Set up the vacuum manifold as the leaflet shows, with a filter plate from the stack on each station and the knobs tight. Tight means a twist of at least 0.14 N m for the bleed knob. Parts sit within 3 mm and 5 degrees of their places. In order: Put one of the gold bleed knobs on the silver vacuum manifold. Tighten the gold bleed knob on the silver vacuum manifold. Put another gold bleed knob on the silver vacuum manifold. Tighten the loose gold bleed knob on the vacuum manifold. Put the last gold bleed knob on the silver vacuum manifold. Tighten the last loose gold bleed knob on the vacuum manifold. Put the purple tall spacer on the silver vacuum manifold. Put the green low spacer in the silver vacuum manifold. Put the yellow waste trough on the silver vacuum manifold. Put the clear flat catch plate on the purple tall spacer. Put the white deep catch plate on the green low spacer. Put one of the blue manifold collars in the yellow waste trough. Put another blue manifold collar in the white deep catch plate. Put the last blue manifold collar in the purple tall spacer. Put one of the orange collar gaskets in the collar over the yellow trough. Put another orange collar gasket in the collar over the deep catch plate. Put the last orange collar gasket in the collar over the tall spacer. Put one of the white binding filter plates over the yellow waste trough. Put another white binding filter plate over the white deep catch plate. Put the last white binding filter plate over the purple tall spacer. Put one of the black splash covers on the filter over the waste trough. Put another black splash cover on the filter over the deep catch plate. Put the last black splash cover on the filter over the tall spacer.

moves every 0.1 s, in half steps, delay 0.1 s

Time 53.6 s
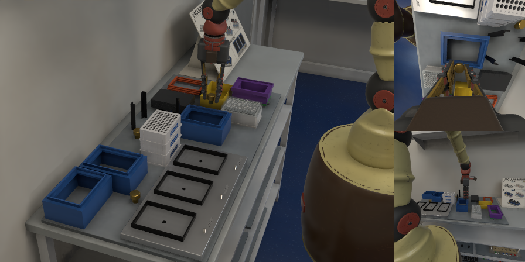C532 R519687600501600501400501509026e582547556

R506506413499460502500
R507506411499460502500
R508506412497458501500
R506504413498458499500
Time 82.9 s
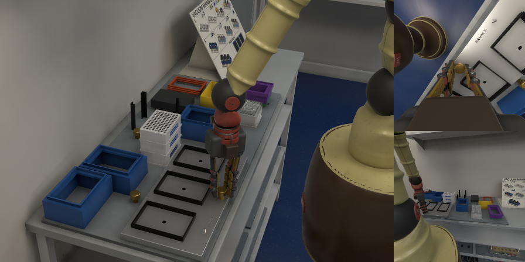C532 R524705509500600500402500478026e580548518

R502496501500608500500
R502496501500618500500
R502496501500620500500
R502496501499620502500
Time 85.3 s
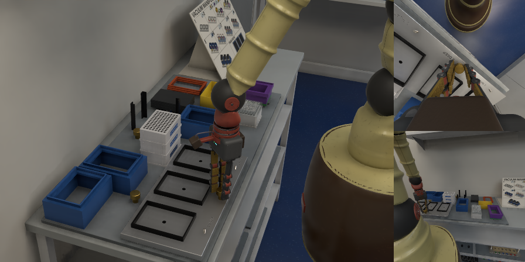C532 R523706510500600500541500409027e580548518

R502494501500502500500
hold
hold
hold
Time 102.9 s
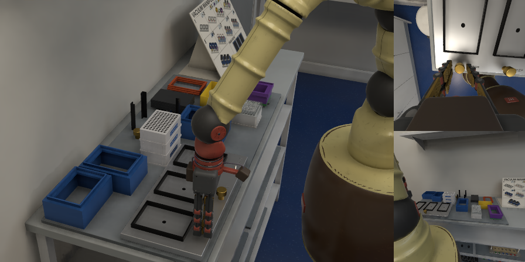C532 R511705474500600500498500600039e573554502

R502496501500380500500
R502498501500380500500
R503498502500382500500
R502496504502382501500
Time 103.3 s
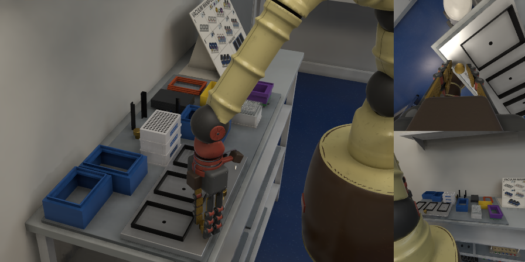C532 R512705475500600500424500565039e572554502

R501496503502380501500
R502496501500380500500
R502496501500380500500
R501496503499386502500
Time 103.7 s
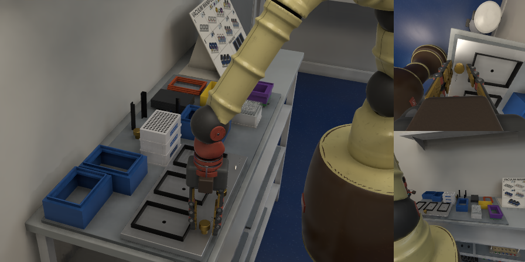C532 R513705476500600500401500488039e572554502

R503496502500406500500
R503496502500432500500
R503496499500464500500
hold
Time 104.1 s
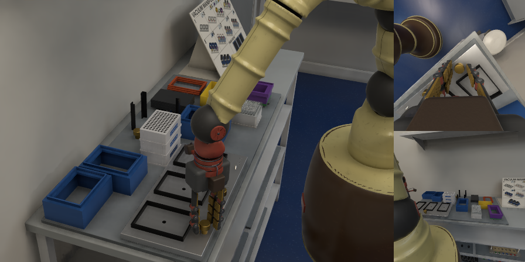C532 R513705476500600500420500441039e573554502

R503498502500498500500
R502496504500500500482
hold
R502496501
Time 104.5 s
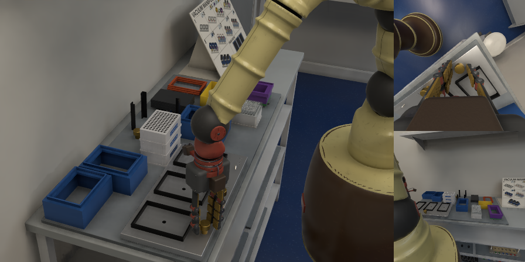C532 R513705476500600500420500440039e573554502

hold
hold
hold
hold
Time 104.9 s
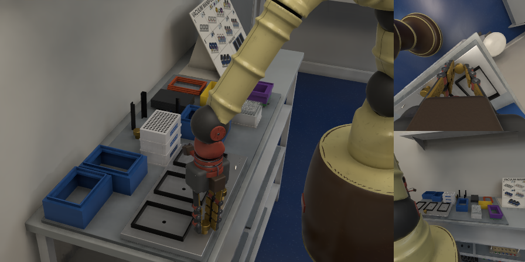C532 R513705476500600500420500440027e573554502

hold
hold
hold
R501496503499528502500
R501496503499562502500
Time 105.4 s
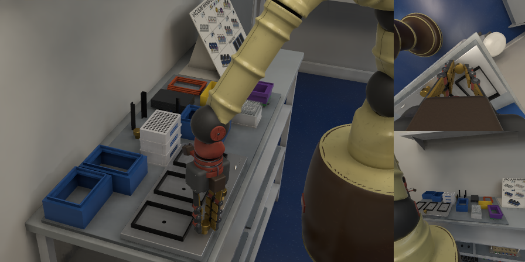C532 R513705476500600500416500445026e573554502

R501496503500592500500
R502496504500608500500
R503496502499616502500
R503496502499620502500
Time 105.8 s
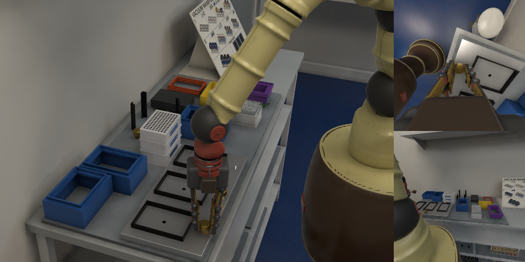C532 R513705475500600500401500513026e573554502

R503496502500620500500
R503496502500620500500
R503496502500618500500
R503496502500618500500
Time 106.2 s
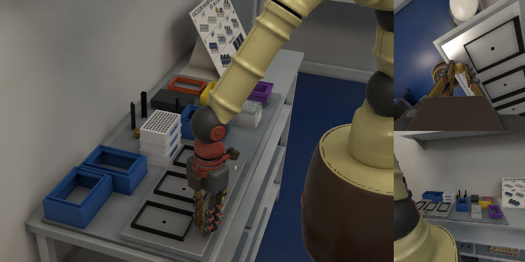C532 R512705475500600500443500582026e573554502

R503496502500620500500
R503496502499620502500
R503496502499620502500
R503496502500620500500
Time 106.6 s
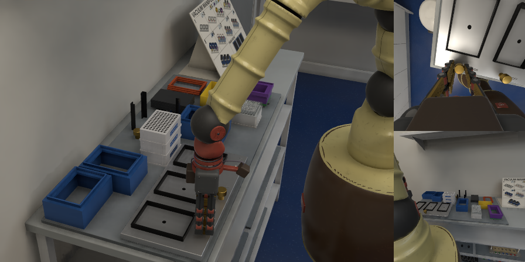C532 R511705475499600500523500597026e573554502

R504496500498620499500
R504496500498618499500
R504496500500618500500
R504494500500620500500
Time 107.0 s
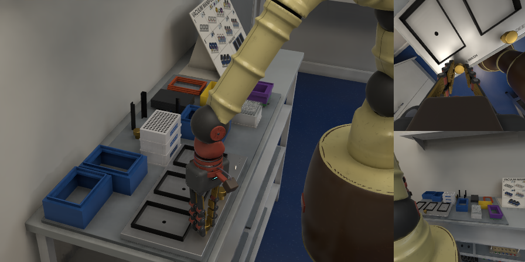C532 R510705476500600500588500548026e573554502

R504496500499620502500
R503496499497620501500
R503496499497620501500
R503496499500616500500
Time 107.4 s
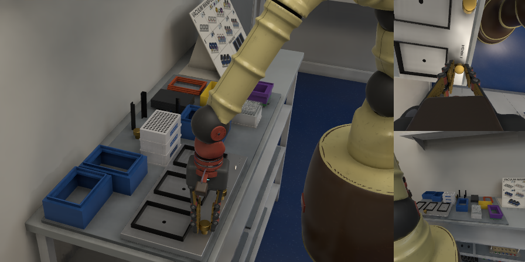C532 R510705477500600500594500467026e573554502

R503496499500602500500
R503496499500582500515
R503496499499548502513
hold
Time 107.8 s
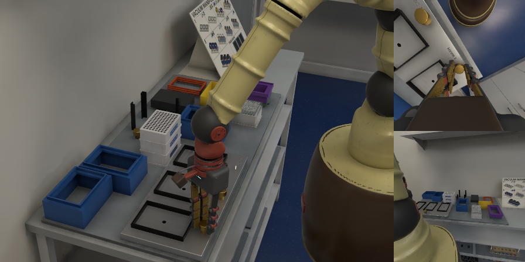C532 R511705477500600500561501421026e573554502

hold
R502496501498500499500
hold
R501496503500496500500
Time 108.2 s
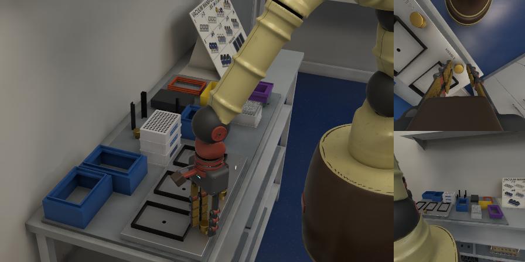C532 R511705477500600500560500420039e573554502

R501496503500470500500
R502496501500440500500
R502496501500410500500
R503496502500392500500
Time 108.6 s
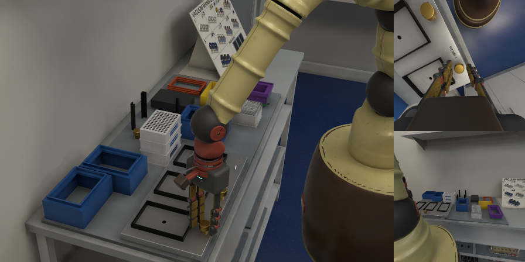C532 R511705477500600500585500447039e573554502

R501496503500384500500
R501498503500382500500
R502498501500380500500
R503496502500380500500
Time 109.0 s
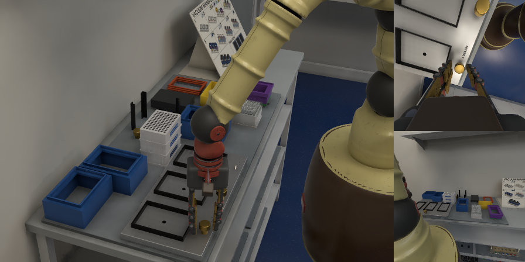C532 R510705476500600500597500526039e572554502

R503494502500380500500
R503494502500380500500
R502496501500380500500
R502498501500382500500
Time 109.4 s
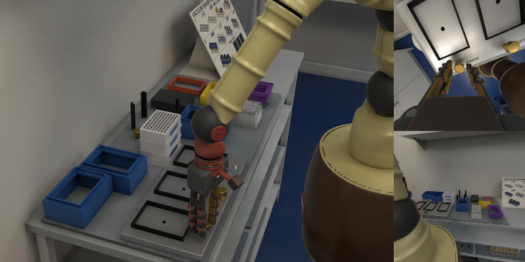C532 R511705475500600500545500589039e573554502

R501498503500382500500
R501496503500382500500
R501496503500380500500
R503496502500380500500
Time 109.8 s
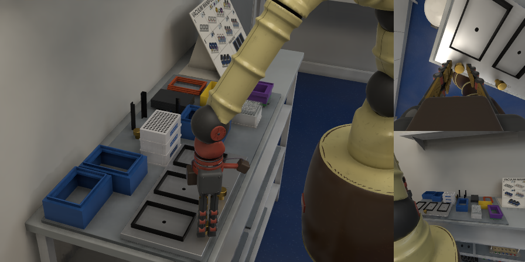C532 R512705475500600500464500593039e573554502

R503496502500380500500
R502496501500382500500
R502496501500382500500
R502498501500380500500
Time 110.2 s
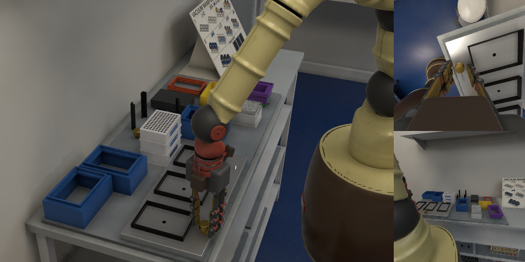C532 R513705475500600500407500536039e573554502

R503498502500380500500
R503496502500384500500
R503496502499398502500
R502496501499418502500
